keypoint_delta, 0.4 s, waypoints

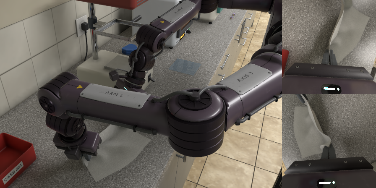R -60 602 729, -33 90 -28, -65 0 76, 2. L -148 600 551, 8 94 33, 97 0 -24, 3. Camera 647, 1 57 82, 100 -2 0

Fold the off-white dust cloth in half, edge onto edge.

R508521497497501504503501497 L508523496497499502505499500
